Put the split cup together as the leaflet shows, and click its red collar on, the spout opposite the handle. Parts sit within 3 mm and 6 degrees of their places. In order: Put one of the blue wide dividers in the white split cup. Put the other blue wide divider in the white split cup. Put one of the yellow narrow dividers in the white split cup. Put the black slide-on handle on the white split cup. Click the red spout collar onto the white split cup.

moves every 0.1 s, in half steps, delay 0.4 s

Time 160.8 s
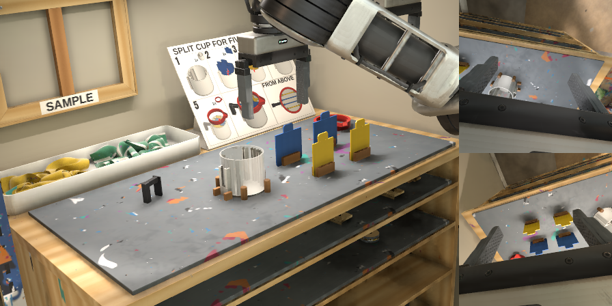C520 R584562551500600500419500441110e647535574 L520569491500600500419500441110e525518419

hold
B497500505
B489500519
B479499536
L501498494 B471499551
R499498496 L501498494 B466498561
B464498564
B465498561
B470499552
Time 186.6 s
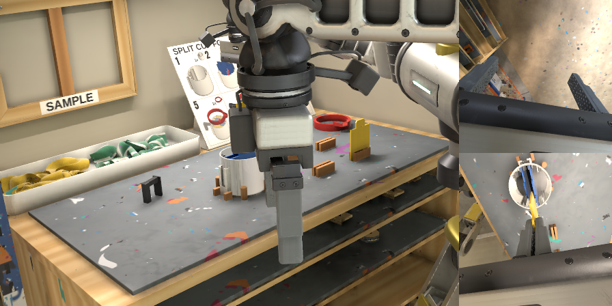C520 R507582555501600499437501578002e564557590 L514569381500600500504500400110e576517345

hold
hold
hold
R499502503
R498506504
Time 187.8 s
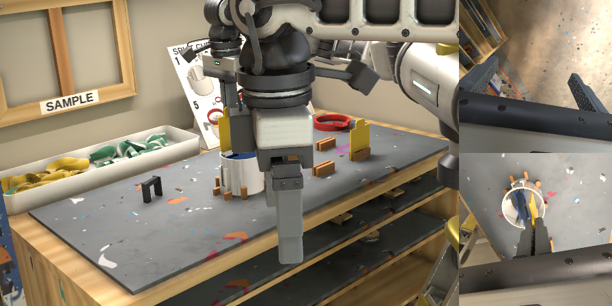C520 R499589554500600500437500578002e557560588 L514569381500600500504500400110e576517345

hold
hold
R500526500
R501554502
R501564502
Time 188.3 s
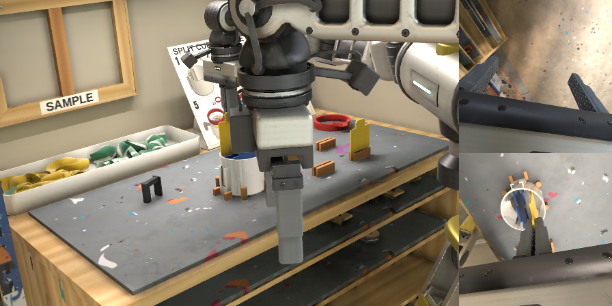C520 R499591554500600500437500578002e558560588 L514569381500600500504500400110e576517345

R501560502
R500546500
R500530500
R500518500
R500510500
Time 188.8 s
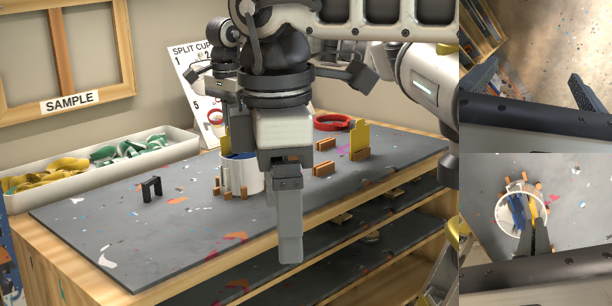C520 R499601554500600500437500578002e560562589 L514569381500600500504500400110e576517345

R499504498
hold
hold
hold
R500500500500500500515
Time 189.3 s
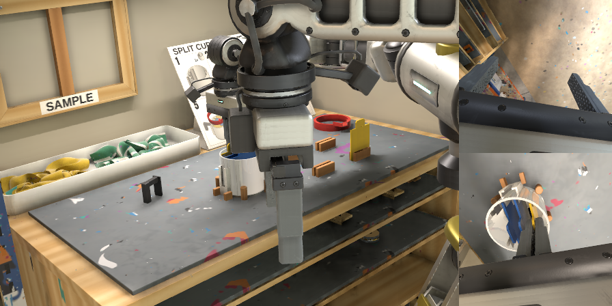C520 R499609554500600500437500578002e562563589 L514569381500600500504500400110e576517345

R500500500500500500507
hold
hold
R501476502
R506432506
R529422515
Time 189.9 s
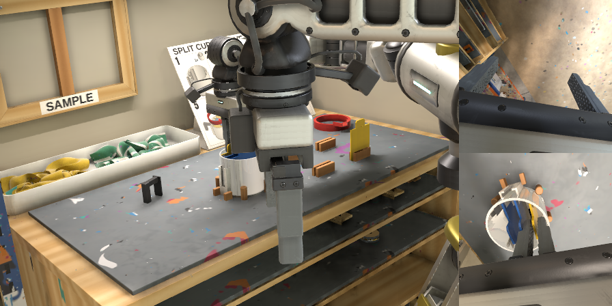C520 R499609554500600500437500578008e562563589 L514569381500600500504500400110e576517345

R566450528
R592480538500500500521
R604498539
R608504537e629460504
R605506537
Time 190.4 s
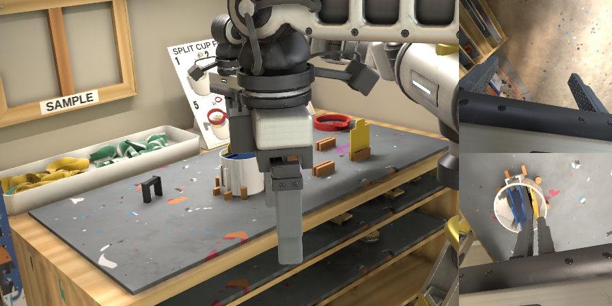C520 R503597556500600500437500578008e563561590 L513569381500600500504500400110e576517345

R601506542
R600504544
R602502543e621478452
R604504542e617490441
R605506541e612496430
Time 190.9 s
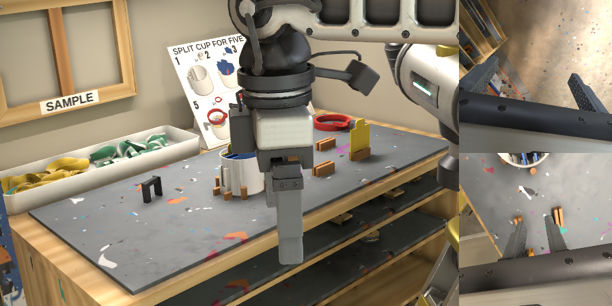C520 R532596567499600500437499578029e596550592 L514569381500600500504500400110e576518345

R607504540e602502422
R592500535e578504430
R565500527501498497500e549504451
R546498520e530542473
R530498514e517562489
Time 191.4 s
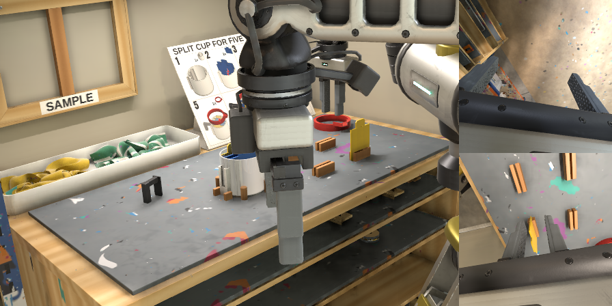C520 R560598579499600500437500578029e630544578 L514569381500600500504500400110e576518345

Re508540497
hold
hold
R500506500
R501530502e500530500 Le499500498
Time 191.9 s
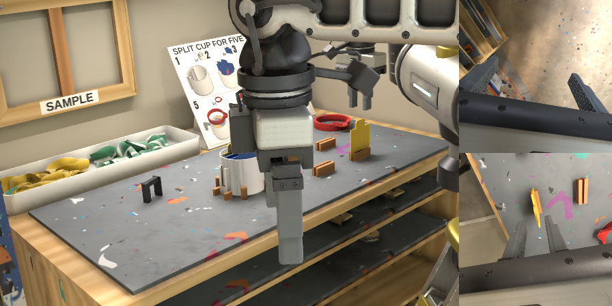C520 R575598585500600500436500577029e643553566 L514569381500600500504500400110e576518346

R501552504e498574501
R498552504500498500500e491592501
R496540501e490570499
R497522499500500500500e494534499
hold
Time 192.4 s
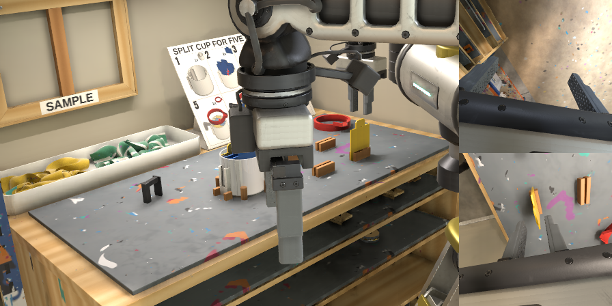C520 R575602585500600500437500577029e643556566 L514569381500600500504500400110e576518345

hold
R500500500500500500470
R500500500
hold
hold
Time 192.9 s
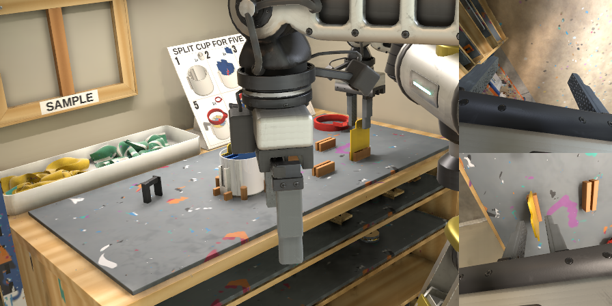C520 R574609585500600500436500577029e642571566 L514569381500600500504500400110e576518345

R500494500
R496470498e500470507
R487446492e495438518
R461442477e478434536
R437450465e456440553
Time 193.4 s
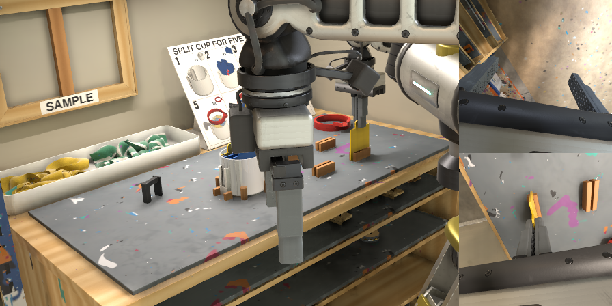C520 R574609585500600500436500577002e642570566 L514569381500600500504500400110e576518345

R423462455e437448558
R418470448e422474563
R417472446e406496564
R417468449e392496558
R417468449e385496551
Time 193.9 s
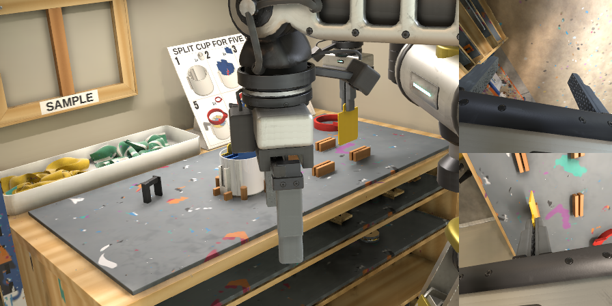C520 R564596580500600500436500577002e637557573 L514569381500600500504500400110e576518345

R418466448e379502541
R421466449
R422468450500502500500
R418476451
R415484450
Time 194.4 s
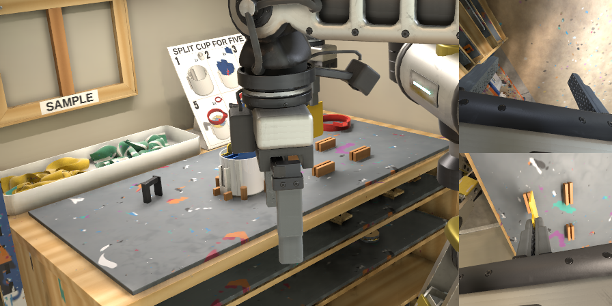C520 R542588565501600500436500577002e609553589 L514569381500600500504500400110e576518345

R416494447
R420506447
R442522462
R466534481499500503500
R487526494
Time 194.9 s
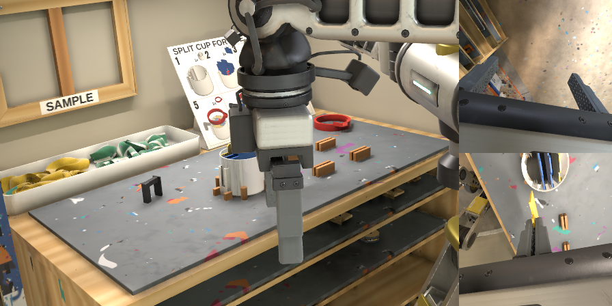C520 R519581551501600500437501578002e575554592 L514569381500600500504500400110e576518345

hold
hold
hold
R498504501
R497508502
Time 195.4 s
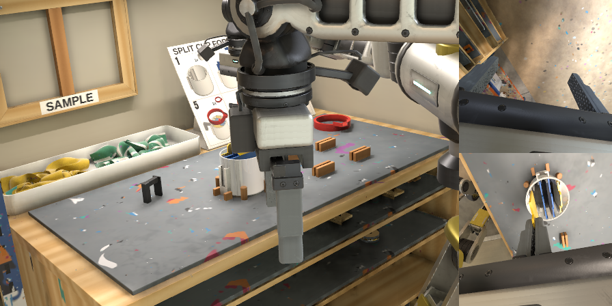C520 R508586544500600500437500578002e559557588 L514569381500600500504500400110e576518345

R498516501
R500526500
R500540500
R501554502
R501564502
R501566502
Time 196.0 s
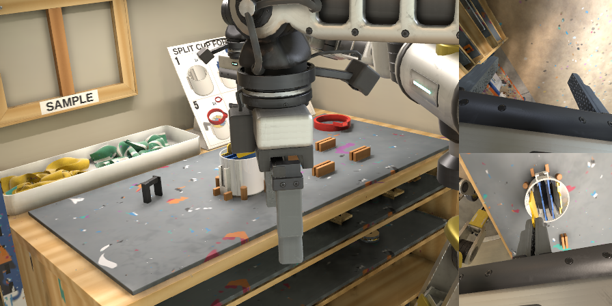C520 R508588544500600500437500578002e560557589 L514569381500600500504500400110e576518345

R498554501
R498538501
R497522499
R498512501
hold
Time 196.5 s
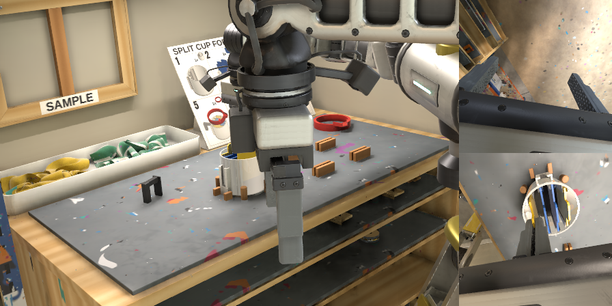C520 R508603544500600500437500577002e563560590 L514569381500600500504500400110e576518345

hold
R499508498500500500515
R501500497500500500507
R502462499
R496426498
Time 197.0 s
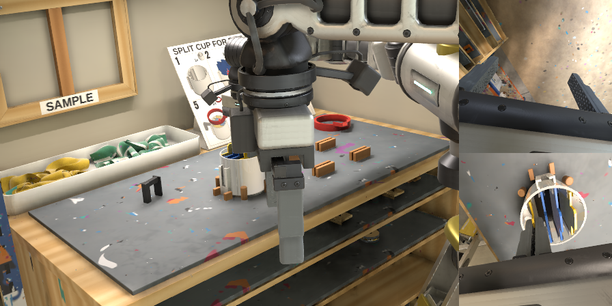C520 R508608544500600500437500577002e564561590 L514569381500600500504500400110e576518345

R472432497500496500500
R441462498500492500500
R418496499500486500500
R406518499500482500531
R403528498500480500500
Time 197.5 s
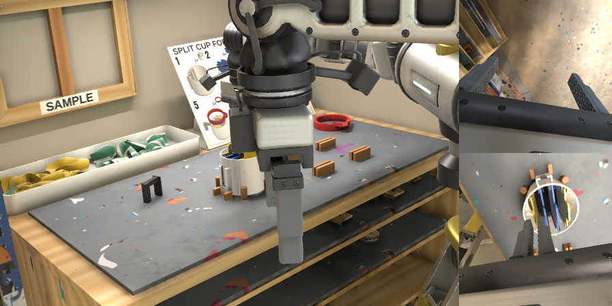C520 R507599544500600500436500577008e562560589 L514569381500600500504500400110e576518345

R405532500501480502500e438506459
R406536499501478502500
R409536500501478502500
R410538497501480502500
R411536498501480502500
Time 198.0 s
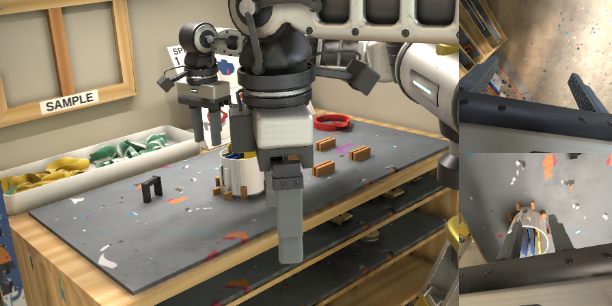C520 R484600543501600499426501567039e545562581 L514569381500600500504500400110e576518345

R423530500501486502500
R443522501499492503500
R469510501
R489504502
hold
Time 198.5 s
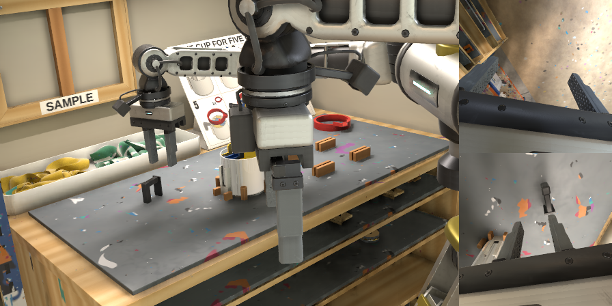C520 R460610543501600500414501552039e529564566 L514569381500600500504500400110e576518345

hold
R502524499500502500500
R502548499
R502548499
R502534499
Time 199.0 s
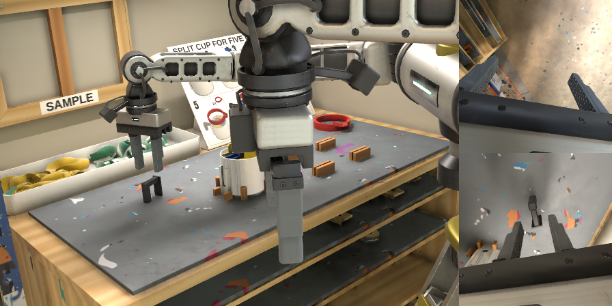C520 R454612543500600500413500550039e524564560 L514569381500600500504500400110e576518345

R500518500
hold
hold
R500500500500500500460
hold
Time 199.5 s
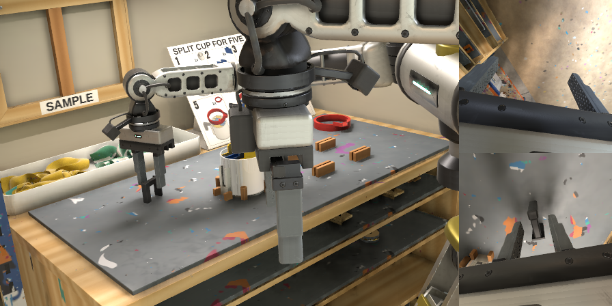C520 R454621543500600499414501551039e525568560 L514569381500600500504500400110e576518345

hold
hold
R502496499
R512474500500502500500
R525448498501506502500
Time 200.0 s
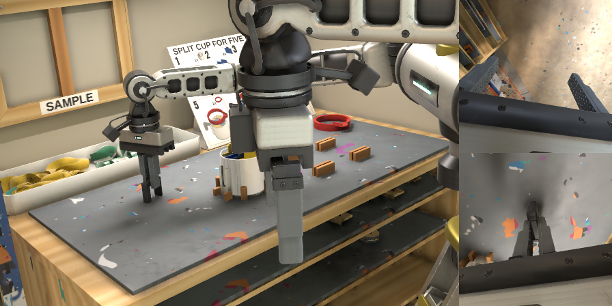C520 R454622543500600499414500551009e525568560 L514569381500600500504500400110e576518345

R552438495500516500500
R576442491499526498500
R583446489499530498500
R583446484499532498500
R580446484499530498500
R578454488501526497500
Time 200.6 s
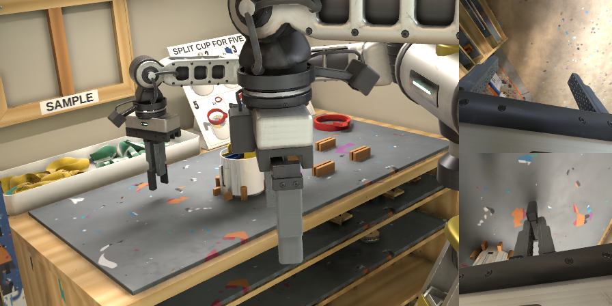C520 R460613542499600500417500556009e529566566 L514569381500600500504500400110e576518345

R566478491501516497500
R548500493
R526508495
hold
hold
